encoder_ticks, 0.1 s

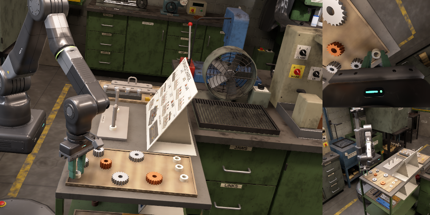R joints 44 44 80 0 56 -10, 395 -419 33, 0 0 -100, -57 -82 0, 27. Torso joints 480. Base. Camera 540 -1416 737, 9 91 -41, 99 -3 13
2553,2546,2962,2049,2685,1936,27,480,0,0,2048

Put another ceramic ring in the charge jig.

2547,2522,2962,2047,2706,1940,19,480,0,0,2048
